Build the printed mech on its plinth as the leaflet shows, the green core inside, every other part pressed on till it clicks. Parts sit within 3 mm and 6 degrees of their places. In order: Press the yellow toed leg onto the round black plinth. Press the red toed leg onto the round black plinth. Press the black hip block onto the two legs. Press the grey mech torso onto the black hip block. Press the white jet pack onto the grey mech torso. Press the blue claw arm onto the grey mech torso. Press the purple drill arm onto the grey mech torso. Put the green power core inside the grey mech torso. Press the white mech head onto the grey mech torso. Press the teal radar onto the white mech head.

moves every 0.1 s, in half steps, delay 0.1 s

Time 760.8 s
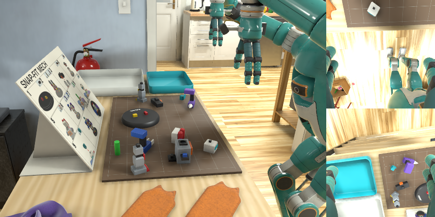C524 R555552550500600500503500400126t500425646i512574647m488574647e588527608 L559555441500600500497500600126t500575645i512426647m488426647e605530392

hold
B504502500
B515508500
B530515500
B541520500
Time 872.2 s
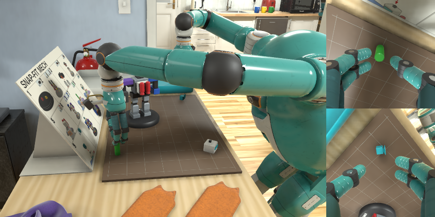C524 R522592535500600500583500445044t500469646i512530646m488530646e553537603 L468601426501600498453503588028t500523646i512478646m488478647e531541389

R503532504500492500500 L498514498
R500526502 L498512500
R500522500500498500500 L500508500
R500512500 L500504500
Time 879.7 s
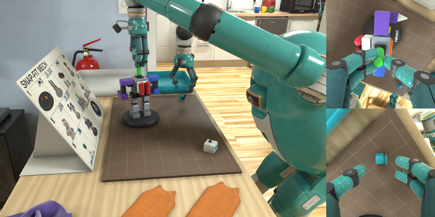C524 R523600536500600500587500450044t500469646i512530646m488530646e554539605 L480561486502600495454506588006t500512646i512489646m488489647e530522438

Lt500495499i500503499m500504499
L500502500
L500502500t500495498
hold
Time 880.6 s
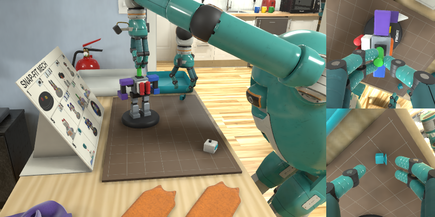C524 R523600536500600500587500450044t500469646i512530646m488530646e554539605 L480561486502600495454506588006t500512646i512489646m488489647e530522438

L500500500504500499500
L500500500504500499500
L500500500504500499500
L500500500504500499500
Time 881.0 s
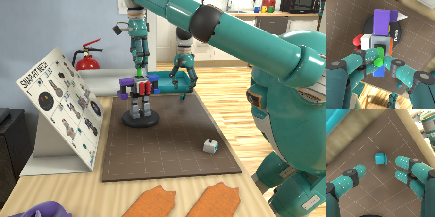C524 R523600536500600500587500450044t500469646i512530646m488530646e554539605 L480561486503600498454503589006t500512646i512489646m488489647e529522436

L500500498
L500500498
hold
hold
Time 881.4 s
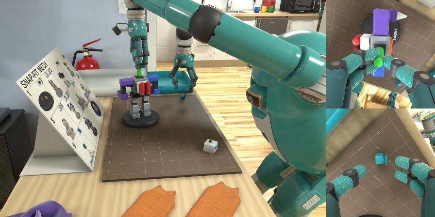C524 R523600536500600500587500450044t500469646i512530646m488530646e554539605 L480561486503600499454502589006t500512646i512489646m488489647e529522435

hold
L500502500
hold
L500502500
L500502500
hold
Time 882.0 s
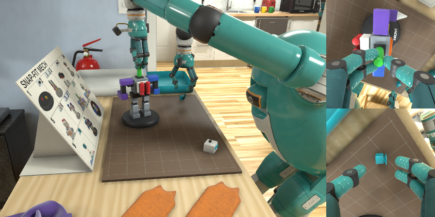C524 R523600536500600500587500450044t500469646i512530646m488530646e554539605 L480562486503600499454502589006t500512646i512489646m488489647e529522435

L500502500
L500502500
L500502500
L500502500
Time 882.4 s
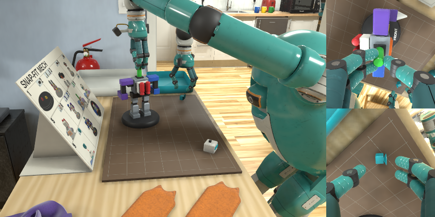C524 R523600536500600500587500450044t500469646i512530646m488530646e554539605 L480562486503600499454502589006t500512646i512489646m488489647e529523435

L500502500
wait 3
L500502500
L500506500
L500508500
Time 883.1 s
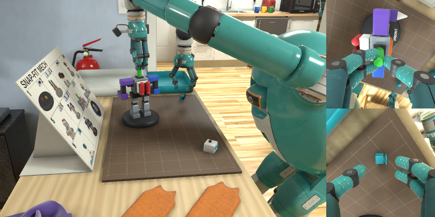C524 R523600536500600500587500450044t500469646i512530646m488530646e554539605 L480563486503600499454502589006t500512646i512489646m488489647e529523434

L500508500
L500506500
L500506500
L500506500
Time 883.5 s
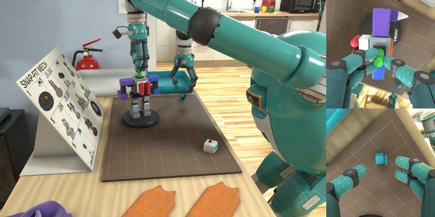C524 R523600536500600500587500450044t500469646i512530646m488530646e554539605 L480564486503600499454502589006t500512646i512489646m488489647e528524434

L500506500
L500506500
L502506500
L502506500i500502499m500505498
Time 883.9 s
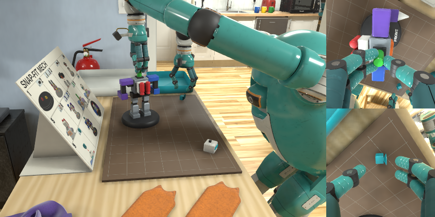C524 R523600536500600500587500450044t500469646i512530646m488530646e554539605 L480566486503600499454502589006t500512646i512489646m488489647e528524433

L500506500
L500508500
L500508500
L500506498
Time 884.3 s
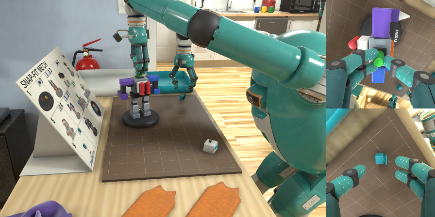C524 R523600536500600500587500450044t500469646i512530646m488530646e554539605 L480567486503600499454502589006t500512646i512488646m488489647e528525432

L500506498
L500504500t500495498i500503499
L498504500
Lt500494498m500506498
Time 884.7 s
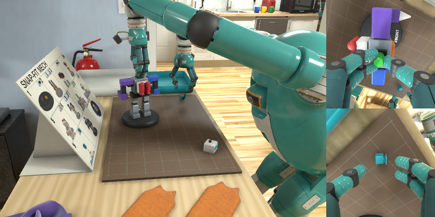C524 R523600536500600500587500450044t500469646i512530646m488530646e554539605 L480568486503600499454502589006t500512646i512488646m488489647e528525432

L500504500
hold
Li500504499
hold
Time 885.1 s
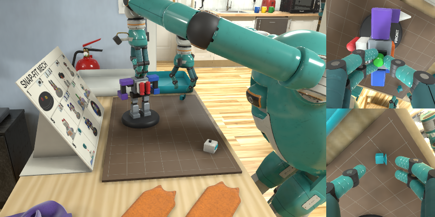C524 R523600536500600500587500450044t500469646i512530646m488530646e554539605 L480569486503600499454502589006t500512646i512488646m488489647e527526432

Lt500493497
Lt500495498i500503499m500505498
Lt500498499i500501499m500502499
Lt500501500i500499500m500499500
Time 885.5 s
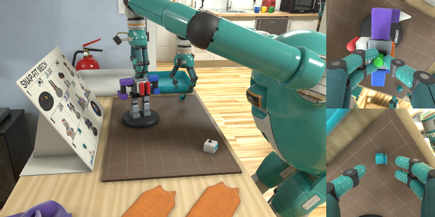C524 R523600536500600500587500450044t500469646i512530646m488530646e554539605 L480569486503600499454502589006t500512646i512488646m488489647e527526432

Lt500502500i500498500m500498500
Lt500503500i500496500m500496500
Lt500504500i500495500m500495500
Lt500510500i500488500m500489500
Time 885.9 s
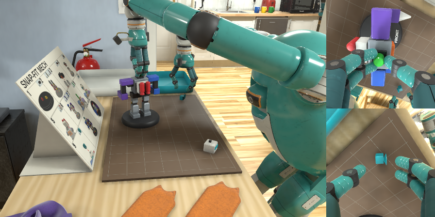C524 R523600536500600500587500450044t500469646i512530646m488530646e554539605 L480569486503600499454502589010t500514646i512487646m488487647e527526432

Li500492500m500491500
Lt500506499i500496500m500494500
hold
hold
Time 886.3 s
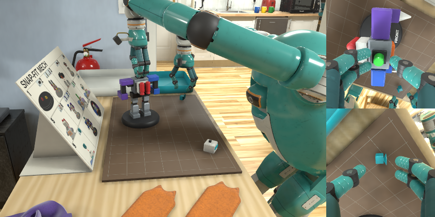C524 R523600536500600500587500450044t500469646i512530646m488530646e554539605 L480569486503600499454502589028t500523646i512478646m488478647e527526432

hold
hold
L500490500t500509500i500491500m500491500
L500480500t500512500i500488500m500488500
L502474502t500510500m500490500
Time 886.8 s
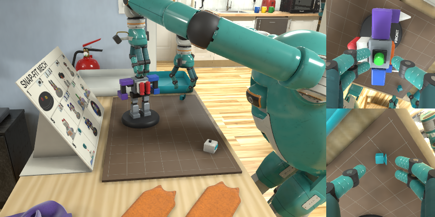C524 R523600536500600500587500450044t500469646i512530646m488530646e554539605 L480568486503600499454502589036t500528645i512474646m488474647e528525432

L504472499i500494500
L508472497
L511474492
L519482482
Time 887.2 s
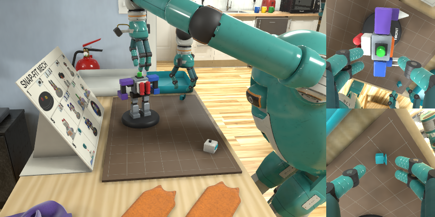C524 R523600536500600500587500450044t500469646i512530646m488530646e554539605 L481562485503600499454502589051t500535645i512467646m488466647e529523433

L530490472
L537498467502506500500e505486434
L540504463502512500500
L544506460500516500500
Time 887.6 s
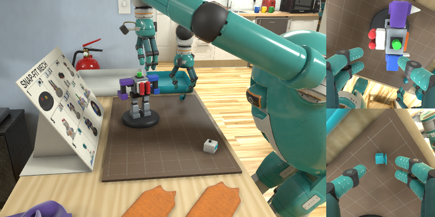C524 R523600536500600500587500450044t500469646i512530646m488530646e554539605 L488560479502600500456501590051t500535645i512466646m488466647e529520423

L548506459500518500500
L547506457500518500500
L547510455500518498500
L547520455500520498500
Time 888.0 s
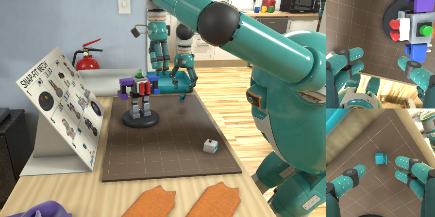C524 R523600536500600500587500450044t500469646i512530646m488530646e554539605 L498562470501600500468501595051t500535645i512466646m488466647e532519408

L547526455500520500500
L547530455500520500500
L549530455502520498500
L549532455502522498500
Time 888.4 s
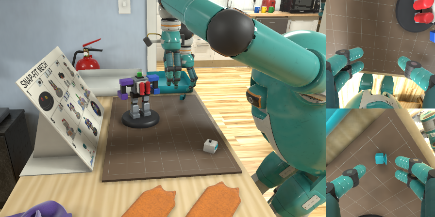C524 R523600536500600500587500450044t500469646i512530646m488530646e554539605 L508567460501600499483501599051t500535645i512466646m488466647e535521394

L549534453500522500500
L547534455500522500500e528510448
L545532458500522500500
L544534460500522498500
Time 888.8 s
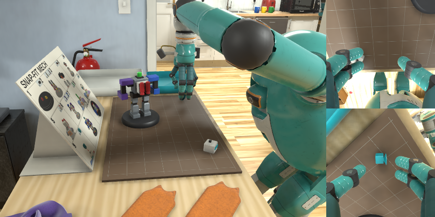C524 R523600536500600500587500450044t500469646i512530646m488530646e554539605 L519574450501600500500500600051t500535645i512466646m488466647e540525381

L544534460500522498500
L542532462500522500500
L540532465500522500500
L541530466500520500500
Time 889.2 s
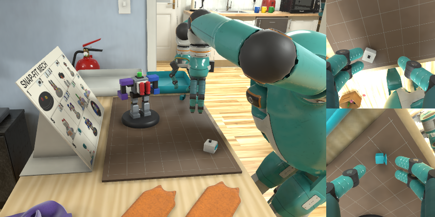C524 R523600536500600500587500450044t500469646i512530646m488530646e554539605 L528582442501600500516500599051t500535645i512466646m488466647e547528371

L539528465500520500500
L533526470500518500500
L528528475500518500500
L519532482500518500500
